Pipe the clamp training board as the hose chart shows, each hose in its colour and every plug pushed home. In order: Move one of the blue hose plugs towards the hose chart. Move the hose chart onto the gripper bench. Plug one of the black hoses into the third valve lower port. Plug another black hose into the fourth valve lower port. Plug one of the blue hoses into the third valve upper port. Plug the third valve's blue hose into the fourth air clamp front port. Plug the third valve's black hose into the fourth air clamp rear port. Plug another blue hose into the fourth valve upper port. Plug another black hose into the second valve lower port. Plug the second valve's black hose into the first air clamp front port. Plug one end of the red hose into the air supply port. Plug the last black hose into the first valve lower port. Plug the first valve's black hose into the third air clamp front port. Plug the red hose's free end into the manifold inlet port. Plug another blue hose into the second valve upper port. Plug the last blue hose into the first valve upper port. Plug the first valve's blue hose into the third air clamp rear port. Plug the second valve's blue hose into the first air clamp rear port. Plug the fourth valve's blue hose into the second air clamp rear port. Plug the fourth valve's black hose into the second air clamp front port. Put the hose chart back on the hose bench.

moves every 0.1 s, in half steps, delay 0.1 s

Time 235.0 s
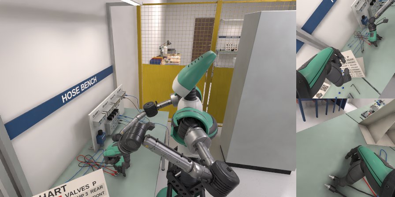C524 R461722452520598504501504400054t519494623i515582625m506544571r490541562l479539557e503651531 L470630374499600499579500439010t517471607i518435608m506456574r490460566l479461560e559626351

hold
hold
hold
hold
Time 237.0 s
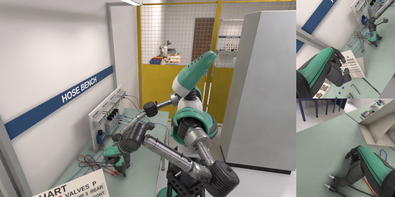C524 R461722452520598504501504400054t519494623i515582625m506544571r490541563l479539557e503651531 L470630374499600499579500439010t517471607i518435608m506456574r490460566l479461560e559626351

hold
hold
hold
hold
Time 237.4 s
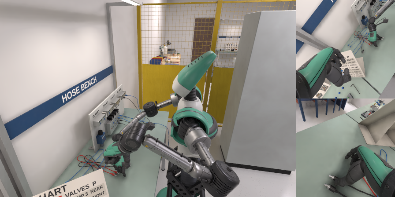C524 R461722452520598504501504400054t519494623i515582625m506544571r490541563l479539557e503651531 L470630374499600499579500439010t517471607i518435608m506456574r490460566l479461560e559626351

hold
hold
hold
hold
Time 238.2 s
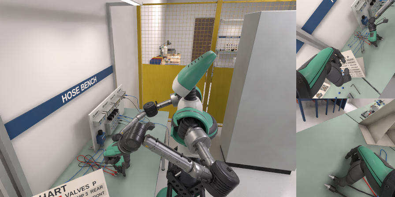C524 R461722452520598504501504400054t519494623i515582625m506544571r490541563l479539557e503651531 L470630374499600499579500439010t517471607i518435608m506456574r490460566l479461560e559626351

hold
hold
hold
hold
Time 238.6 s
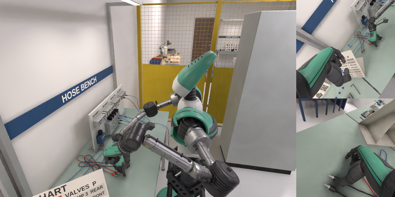C524 R461722452520598504501504400054t519494623i515582625m506544571r490541563l479539557e503651531 L470630374499600499579500439010t517471607i518435608m506456574r490460566l479461560e559626351

hold
hold
hold
hold
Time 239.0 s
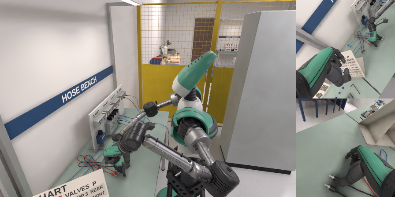C524 R461722452520598504500504400054t519494623i515582625m506544571r490541563l479539557e503651531 L470630374499600499579500439010t517471607i518435608m506456574r490460566l479461560e559626351

hold
hold
hold
hold
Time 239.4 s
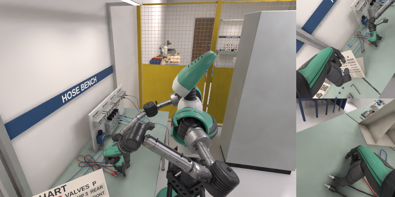C524 R461722452520598504500504400054t519494623i515582625m506544571r490541563l479539557e503651531 L470630374499600499579500439010t517471607i518435608m506456574r490460566l479461560e559626351

hold
hold
R507516494
R503496493
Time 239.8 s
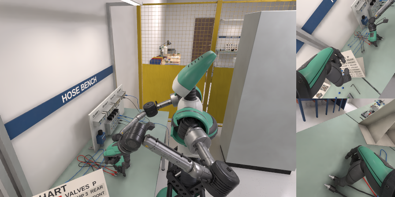C524 R461722453520598504501504400054t519494623i515582625m506544571r490541563l479539557e503651531 L470630374499600499579500439010t517471607i518435608m506456574r490460566l479461560e559626351

R488476492
R471462496
R476466501t499504500
Rt500503500i500498500r500500499
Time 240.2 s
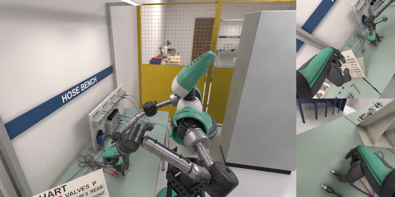C524 R457717451521598500500500400037t516511624i515582625m506544571r490541563l479539557e503649531 L469630373500600499579500439010t517471607i518435608m506456574r490460566l479461560e559626350

Rt500493499i500506496m500500504r500499503l500500503
Rt500497494i500500488
Rt500503486i500496483
Rt500508484i501492487
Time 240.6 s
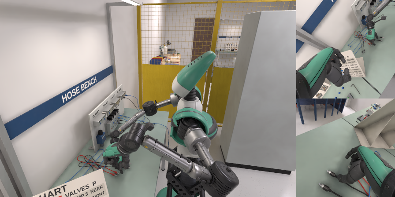C524 R457716452521598499500499400038t516509621i515581617m506544574r490540566l479539559e503649531 L470630373499600499579500439010t517471607i518435608m506456574r490460566l479461560e559626351

Rt501508488i502491494
R500500500t501511494i501490499
Rt501510498i500495500
Rt501508500i500498500
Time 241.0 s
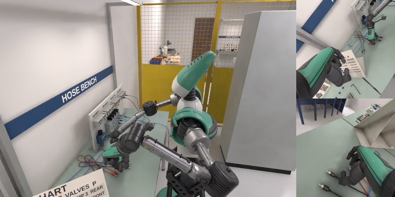C524 R457716452521598499500499400020t517521606i517570608m506544574r490540566l479539560e503649531 L470630373499600499579500439010t517471607i518435608m506456574r490460566l479461560e559626351

R500492500t499491502i499511501
R500476502t498483510i498516510
R500474502t498481514i498519517
Rt499487514
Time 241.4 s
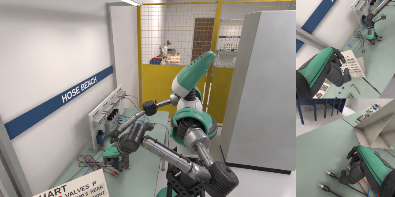C524 R457713452521598499500499400035t516513613i515583615m506544574r490540566l479539560e502647533 L469630373499600499579500439010t517471607i518435608m506456574r490460566l479461560e559626351

R505512503500506500500t502493508
R509536506500512500500t502498503
R514544509500518500500t501499501
R517534511500520500500
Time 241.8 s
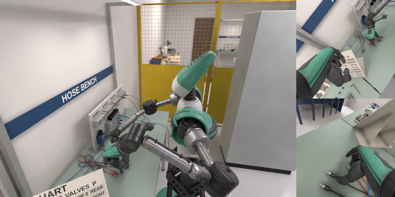C524 R458717452521598498495499400048t517504624i515591625m506544574r490540566l479539560e503649536 L470630373499600499579500439010t517471607i518435608m506456574r490460566l479461560e559626351

R514526509500516500500t498499500
R507528505
R500524500
hold
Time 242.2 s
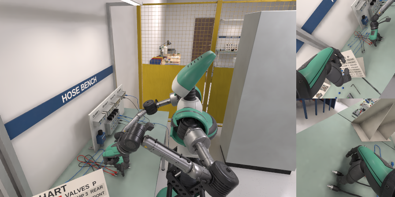C524 R461723454520598497486499401049t515503624i515591625m506544574r490540566l479539560e504651539 L470630373499600499579500439010t517471607i518435608m506456574r490460566l479461560e559626351

R502508498t499504496i500496495
R502510500t500511498i501493500m500500499
R504516499t501524499i502479499m500500497r500501498l500500498
R504520499t502535496i503469496r500500497l500500497
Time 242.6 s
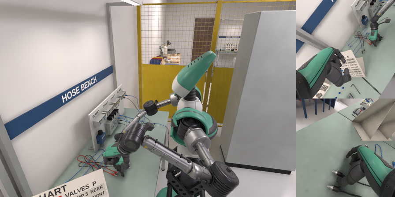C524 R460723453520598497485500401043t516507622i515586623m506544574r490540566l479539560e504652538 L470630373499600499579500439010t517471607i518435608m506456574r490460566l479461560e559626351

R506528501t502534493i503466491m500500497r500500497
R507534496i502481493m500500497r500500497l501500497
R507532494t500517496i501496499m500500497r500500497
Rt500519489i503484487
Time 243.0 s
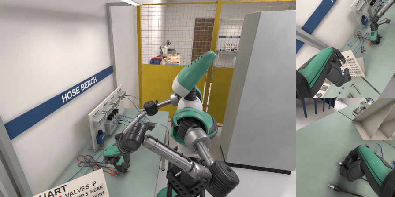C524 R461725454520598497485500401000t520535617i518556618m506544570r490540562l479539556e504652538 L470630374499600499579500439010t517471607i518435608m506456574r490460566l479461560e559626351

Rt499509496i501490493r500500499
Rt498515487i497526504m500500505r500500505l500500504
Rt498519487i497522506m500500502r499501502l500500501
Rt498516488i498522506m500500497r499501498l500501498
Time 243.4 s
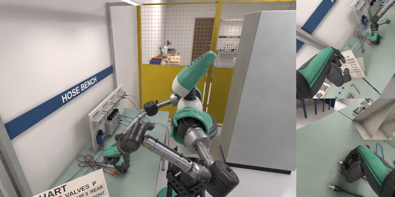C524 R461725453520598496485499401000t519540612i517561616m506543571r491540563l479539557e505653538 L470630374499600499579500439010t517471607i518435608m506456574r490460566l479461560e559626351

Rt500509494i498518506m500500497r500500497l500500498
Rt501507495i498515505m500500497r500500497l500500498
Rt502508495i499512505m500500497r500501497l500501498
Ri499511505r500501497l501501498
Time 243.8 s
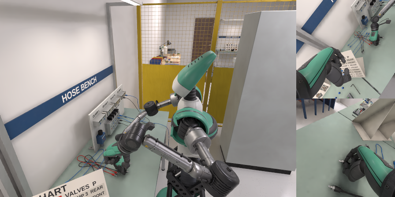C524 R461725453520598495485498401000t517545608i517566617m506544568r490540560l479540555e505653539 L470630374499600499579500439010t517471607i518435608m506456574r490460566l479461560e559626351

Rt501507496i499507503m500500499r500500499l501500499
R503520497t500502499i499502501m500500501r500499501l500499501
Rt500499500i500500501m500500502
Rt501499499i500501504r500500501
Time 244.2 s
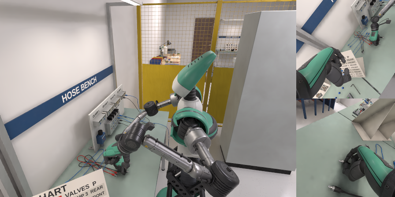C524 R461725453520598495485498401000t516544608i517566616m506544566r490540559l479540554e505653538 L470630374499600499579500439010t517471607i518435608m506456574r490460566l479461560e559626351

Rt501499499i500500505r500500501
Rt500499499i499504509
R505516505t500498499i499505510
Rt500499498
